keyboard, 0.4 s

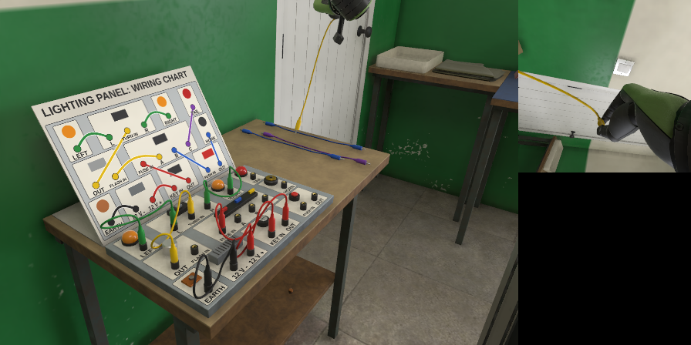R 213 126 1151, 52 33 79, -76 -25 60, 0, tips 15 37 125, 15 59 127, 7 45 63, -10 44 55. Camera 1332, 0 47 88, 100 -1 0

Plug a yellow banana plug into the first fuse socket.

> a64 r1 s24 q5
